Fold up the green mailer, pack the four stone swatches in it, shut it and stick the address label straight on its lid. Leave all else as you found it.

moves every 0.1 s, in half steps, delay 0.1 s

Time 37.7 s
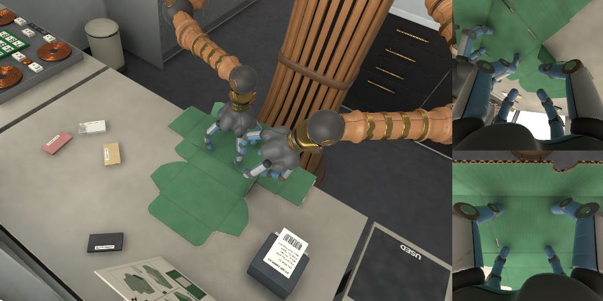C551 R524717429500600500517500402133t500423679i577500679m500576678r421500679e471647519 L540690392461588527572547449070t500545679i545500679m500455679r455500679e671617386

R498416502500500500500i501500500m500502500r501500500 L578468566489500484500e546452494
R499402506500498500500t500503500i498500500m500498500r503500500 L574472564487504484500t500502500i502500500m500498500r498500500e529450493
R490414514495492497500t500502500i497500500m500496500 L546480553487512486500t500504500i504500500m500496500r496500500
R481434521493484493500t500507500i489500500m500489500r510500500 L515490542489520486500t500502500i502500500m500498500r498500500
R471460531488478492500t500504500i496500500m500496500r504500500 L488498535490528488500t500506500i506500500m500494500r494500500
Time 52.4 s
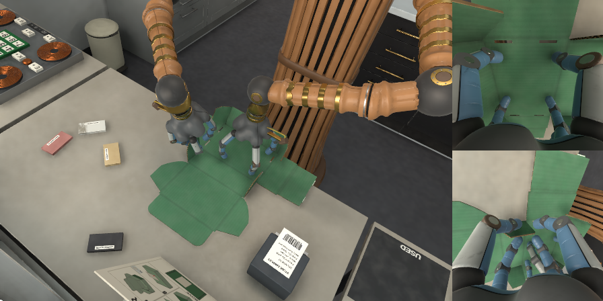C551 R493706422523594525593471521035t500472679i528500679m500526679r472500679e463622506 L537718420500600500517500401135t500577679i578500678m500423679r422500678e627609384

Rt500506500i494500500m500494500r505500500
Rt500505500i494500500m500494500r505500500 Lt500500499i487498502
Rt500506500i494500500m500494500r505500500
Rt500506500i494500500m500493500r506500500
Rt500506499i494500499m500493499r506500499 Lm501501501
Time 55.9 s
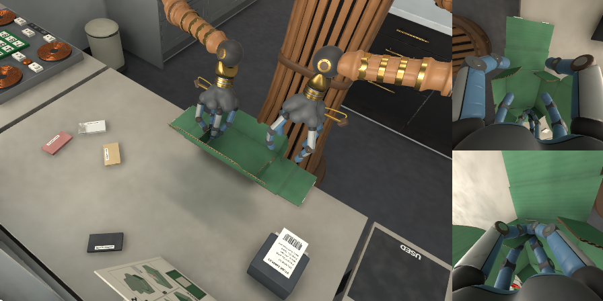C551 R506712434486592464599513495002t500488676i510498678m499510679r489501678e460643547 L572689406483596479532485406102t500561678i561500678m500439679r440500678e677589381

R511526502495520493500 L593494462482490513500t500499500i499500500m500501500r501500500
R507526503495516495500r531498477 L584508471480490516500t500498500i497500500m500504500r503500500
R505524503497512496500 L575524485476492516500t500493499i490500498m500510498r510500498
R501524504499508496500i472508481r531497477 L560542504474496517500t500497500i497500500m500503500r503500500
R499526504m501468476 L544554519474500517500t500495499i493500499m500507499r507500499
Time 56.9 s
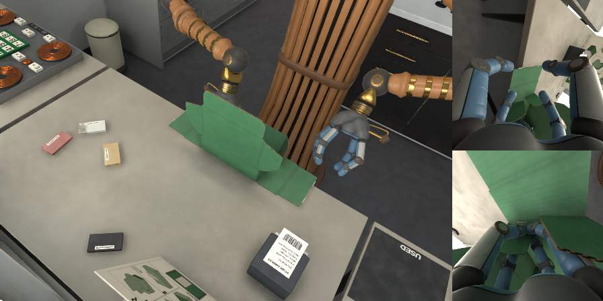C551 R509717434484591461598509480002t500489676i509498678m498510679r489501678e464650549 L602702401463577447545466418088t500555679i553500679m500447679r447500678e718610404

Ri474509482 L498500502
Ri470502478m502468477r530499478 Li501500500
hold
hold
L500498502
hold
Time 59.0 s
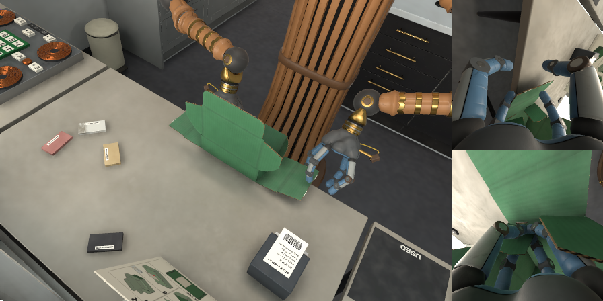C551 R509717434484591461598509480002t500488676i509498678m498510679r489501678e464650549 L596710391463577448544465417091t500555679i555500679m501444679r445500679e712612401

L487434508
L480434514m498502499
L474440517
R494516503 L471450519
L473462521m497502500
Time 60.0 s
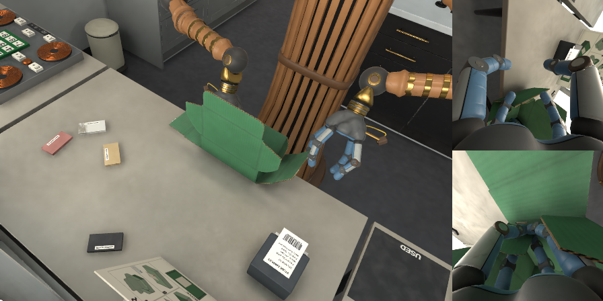C551 R509717434484591461598509480002t500488676i509498678m498510679r489501678e464650549 L596697390463577448544465417097t500559679i558500679m499442678r442500679e713603399

L549554467502504502500t500507500i507500500m499490500r493500500
L539554481506508501500t500502500i503500500m500495500r497500500
L528552497515514504500t500507500i508500500m502494500r493500500
L520550511519520505500t500502500i503500500m502499500r497500500
L514548522521524505500t500507500i507500500m501495500r493500500
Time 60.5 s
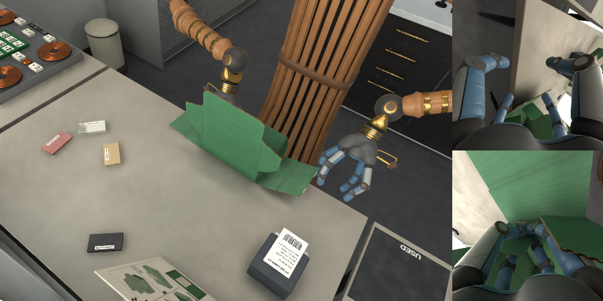C551 R509717434484591461598509480002t500488676i509498678m498510679r489501678e464650549 L605712386456580459536474410113t500566679i566500679m500433678r435500679e722599405

L509544527521524505500t500502500i502500500m500499500r497500500
L506536523519520503500t500506500i506500500m500495500r494500500
L503528518515516504500i504500500
L502514510t500503500
L501504506504502499500
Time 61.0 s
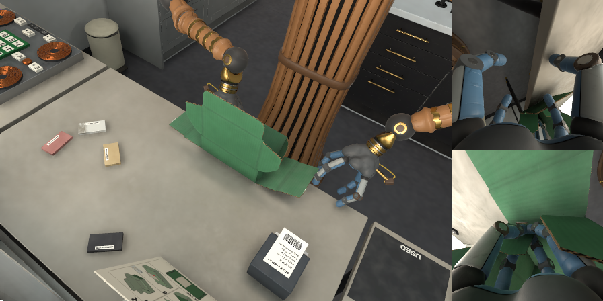C551 R509717434484591461598509480002t500488676i509498678m498510679r489501678e464650549 L607721392448582478521487403124t500572679i572500679m500428679r429502679e721594403

Lr498498500
hold
L495500505t500502500i503500500m500497500r495497500
L478488512500502500500t500504500i504500500m500496500r494497500
L459472519498504500500i502500500m500497500r494496500
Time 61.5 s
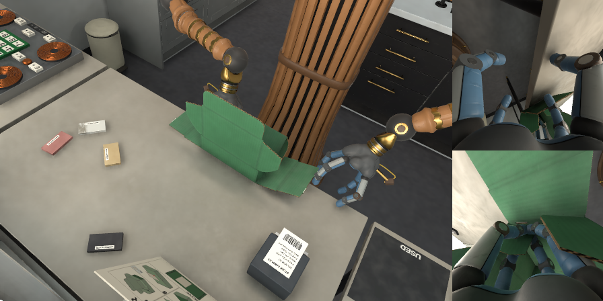C551 R509717434484591461598509480002t500488676i509498678m498510679r489501678e464650549 L606720392447582478521487403128t500574679i574500679m500426679r429504679e720593402

L452458529494500499500t500505500i505500500m500495500r487494500
L455452532491496493500t500501500i502500500m500498500r489493500
L463450535488488490500t500506500i507500500m500493500r487496499
L468452540488482488500t500503500i503500500m500497500r493498499
L469460546488478488500t500508500i508500500m500492500r489499499
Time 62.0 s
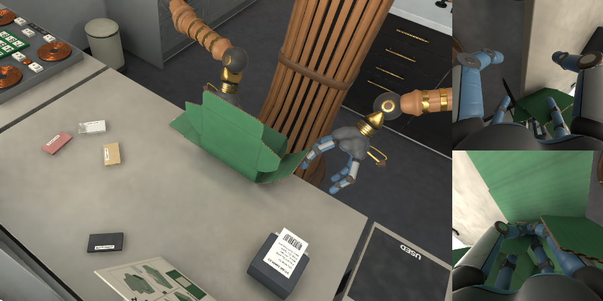C551 R509718434484591461598509480002t500488676i509498678m498510679r489501678e464650549 L596708400453582468528479406141t500581679i580500679m500420679r415498678e714596398

L467466546488476488500t500502500i503500500m500497500r495500500
L466472550487474486500t500506500i508500500m500493500r491500500
Rt500518489 L464476553485474486500t500501500i502500500m500498500r497500500
L464480551485472486500t500507500i507500500m500493500r493500499
L465482547487474486500t500502500i502500500m500498500r498501500
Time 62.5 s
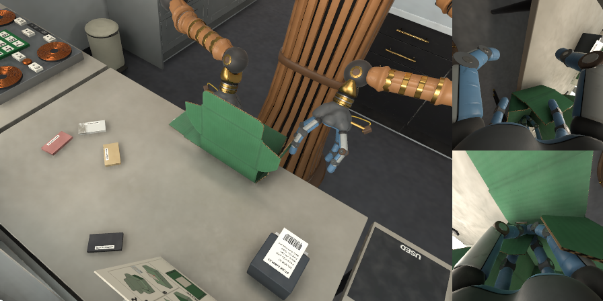C551 R509718434484591461598509480002t500488677i509498678m498510679r489501678e464650549 L588701412473582450546465418154t500587679i587500679m500413679r407498678e691618392

L468484540488478490500t500507500i507500500m500493500r493501500
L471486529487484494500t500502500i502500500m500498500r498501500
L473492519486492498500t500505500i505500500m500495500r496500500
L475496510486498500500t500498500i498500500m500502500r501500500
L477498506486502502500m500502500r505500500
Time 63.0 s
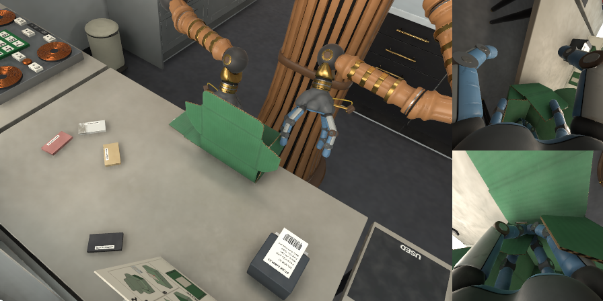C551 R509718434484591461598509480002t500488677i509498678m498510679r489501678e464650549 L580698418482577439553455428165t500593679i592500679m500408679r402500679e669633392

L475498506486502502500t500494500i496500500m500505500r508500500
L475500506487502504500t500496500i496500500m499505500r511500500
L473500507489502504500t500495500i494500500m499505500r507500500
L471502507492504501500t500492500i491500500m499505500r505499500
L471504509494508501500i494500500m499507500r507499500
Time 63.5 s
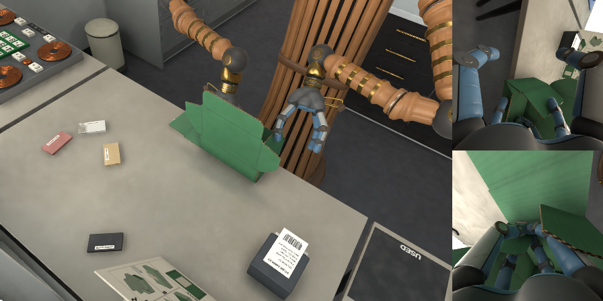C551 R509718434484591461598509480002t500488677i509498678m498510679r489501678e464650549 L573698419479570432552449432150t500584679i584500679m502415679r415501679e658636392

L471508509500514500500t500493500i491500500m498511500r511499500
L471512507506518499500t500494500m498507500r512499500
L474516504511520496500t500494500i490500500m498510500r512497500
L478518502517520493500t500494500i489500500r512497500
L482520501521518490500t500494500i488500500m499511500r512497500
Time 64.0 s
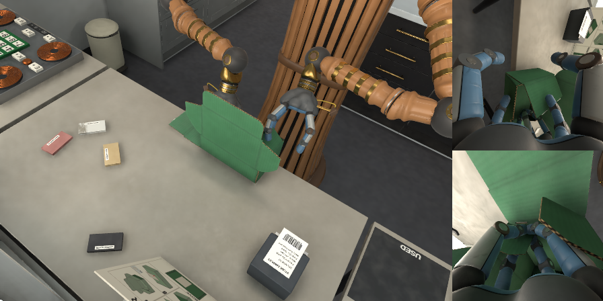C551 R509718434484591461598509480002t500488677i509498678m498510679r489501678e464650549 L565702421470575441539453421127t500574679i572500679m501428679r428503679e657631389

L486522498520514488500t500493500i488500500m499512500r512497500
L489520498520510484500t500489500i495500500m499511500r511497500
L493518495521506482500t500488500i495500500m499506500r507497500
L499518494519502481500t500489500i494500500m500497500
L503516495517498481500t500495500r505497500
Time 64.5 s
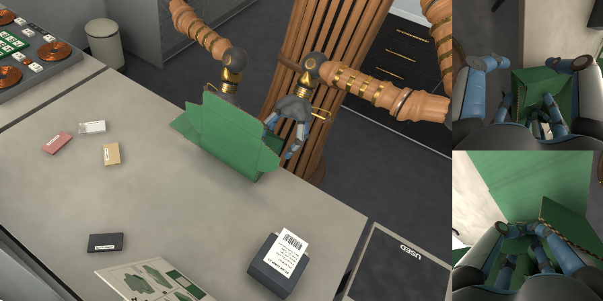C551 R509718434484591461598509480002t500488677i509498678m498510679r489501678e464650549 L563707420477588458527464411101t500559679i560500679m500438679r437503679e659626387

L503514495513496483500t500496499i494500499m500496500r500497500
L503510495510498486500t500495499i493500498m500511499r508498499
L504508497507498491500r508498499
hold
hold
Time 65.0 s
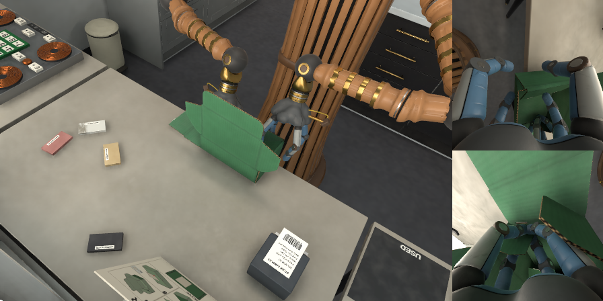C551 R509718434484591461598509480002t500488677i509498678m498510679r489501678e464650549 L564709420485592464526469409088t500552678i552500677m501445678r437502678e658625387

hold
R496520501 L503508495509502490500
R496522499 L503510491515506483500t500501500i501500500m499501500r508498500
R496524499 L500512490519508481500t500503500i503500501m499499500r507498500
L500516488519506481500t500505500i506500501m500497501r505498501
L502518487519504482500t500504501r506499501
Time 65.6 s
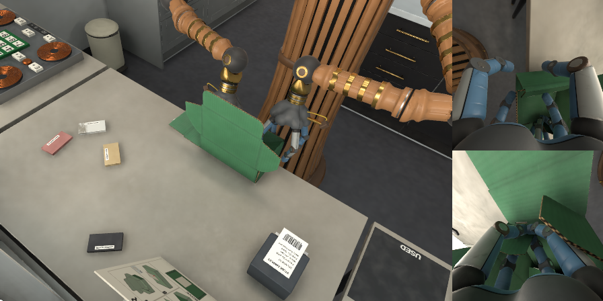C551 R509718434484590461598508480002t500488677i509498677m498510679r488501678e464650549 L563709419491596474519476405089t500554678i553500678m500445678r437500678e657621385

L504522487517504483500r508500502
L508528486512500486500r511502501
L514532487r514504501
L522528486502492489500r517505501
L528522483500486488500r520506500
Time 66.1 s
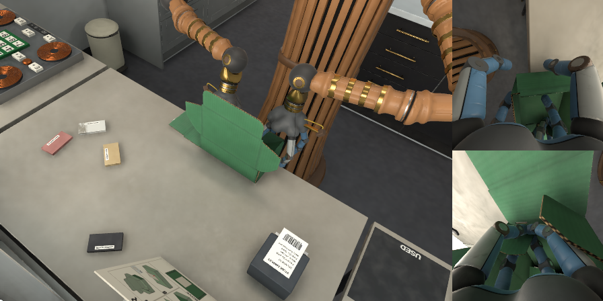C551 R509718434484590460598508480002t500488677i509498677m498510679r488501678e464650549 L563711418493598484514485402095t500557679i557500678m500443679r431495679e660621386

R494522501 L531518478502484486500r524507499
R490522504 L533516478501482484500t500498500i499500501m500502500r509512500
R489522506 L535514478499482484500t500494499i494500499m500507499r512513499
R487522506 L533514478500482486500i492500498m500508498
Ri471502479 L528510477500482486500t500496499i494500499
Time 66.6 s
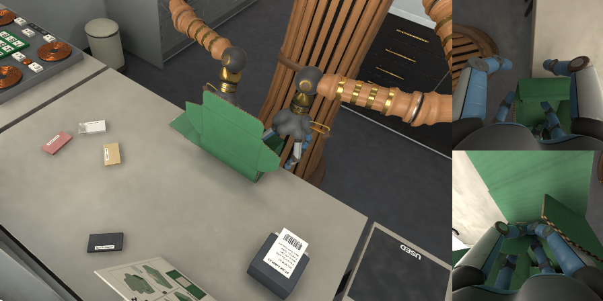C551 R509718434485590460598508480002t500489676i509498677m497510679r488501678e464650550 L568712416494599485522486403087t500554679i554500678m500447678r415479677e666622386

R487522504 L525508478498484486500m500503499
L521508480t500506501i507500502m500492502r528517503
Lr539520502
Li507500501r546524501
Lt500502500r552527499
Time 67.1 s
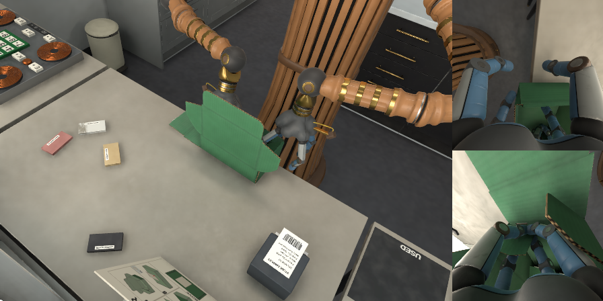C551 R509718434485590460598507481002t500489676i509499677m497511679r488501678e464650550 L569711415496599485524487404093t500557679i556500679m500444679r411475676e666621386

Lr556530496
Lr560533493
L520512486498488488500r564535490
Lr567536487
Lr567538485
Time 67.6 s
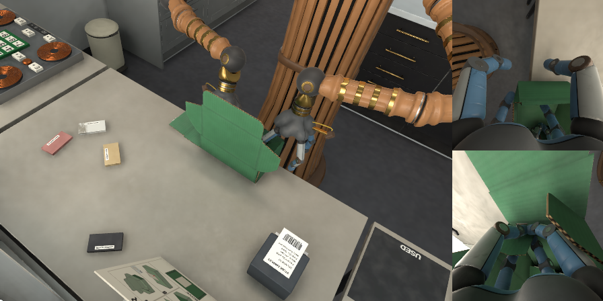C551 R509718435485590460598507481002t500489676i509499677m497511679r488502678e464650551 L568711415495599485524487404096t500558679i558500679m500443679r418477678e666621386

Lr565540484
Lr564543483
Lr562545483
hold
hold
Lm499499500
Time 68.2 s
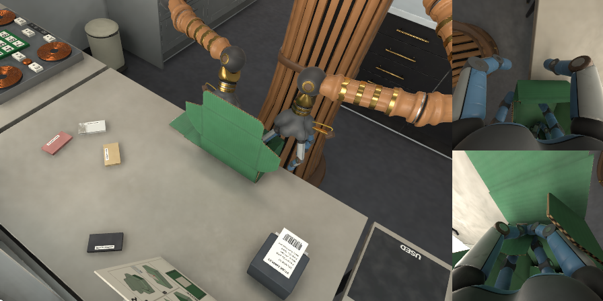C551 R509718435485590460598507481002t500489676i509499677m497511679r488502678e464650551 L568711415494599485525487404097t500558679i558500679m500441678r422477678e667621386

Lm499499499
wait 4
Lm500501501
hold
Lr556543483
Lt500499500i499500500m500501500r530542494
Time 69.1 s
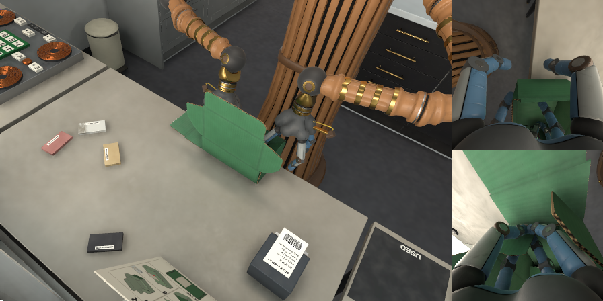C551 R509718435486590460598507481002t500489676i509498678m498511679r488502678e464649550 L568710415494599485525487404097t500558679i558500679m500442679r428479678e667621386

R490522502 L515516493496498487500t500496499i494500499m500506499r514527500
R494522499 L500512502492508491500t500494499i491500498m500509498r511523500
R496522499 L487506504491512493500t500495499r510517500
R497520496 L479500506491514497500i496500499m500504499r509512500
L477492508489510504500
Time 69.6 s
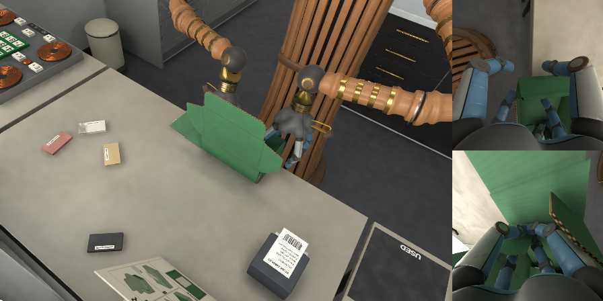C551 R509718434485591461598508481001t500489677i509498677m498510679r488501678e464650549 L566711417492598482514483402083t500553678i550500677m500450678r431494678e662620385

R497522496 L482484511484504511500t500504501i506500502m499494502r513505501
L486480511483500517500m498493502r514503501
R498522498 L491478508483498521500m497493501r514502500
L495480507485496519500t500501500i502500500r510501499
L497482507487494517500t500498500i499500500r505500500
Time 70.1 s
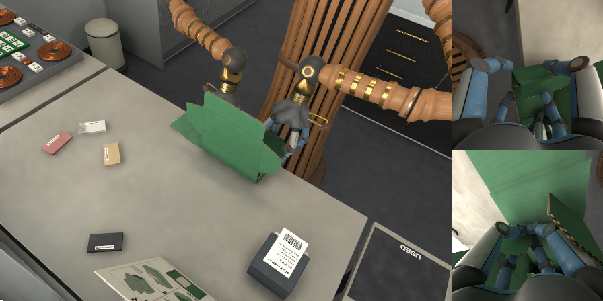C551 R509718434484591461598509480001t500489677i509497677m498510678r488501678e464650549 L561706419478592469514471405096t500556679i555500679m502441680r447501679e663622386

L499488504490496514500t500497499i495500499m498507499r504499499
L498492502493496507500t500494499i490500498m498513498r506498499
hold
Rm502469477 L498500500498498500500t500501501i503500501m498504500r493499501
Lm497501500
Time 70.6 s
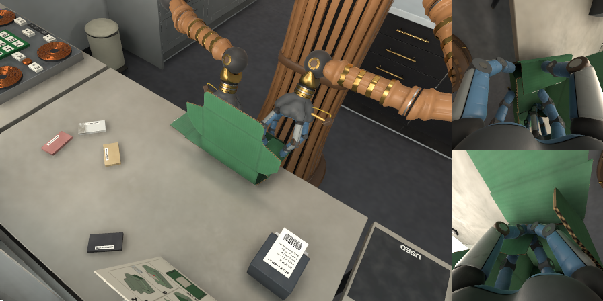C551 R509718434484591461598509480001t500489677i509498677m498510678r488501678e464650549 L561703419472588462520466408085t500551678i547500677m502446679r454500678e663624387

Lt500504501r492500501
hold
Li501500500m497501500
Lm496501500
L500500498t500503500i503500500m496499500r498500500
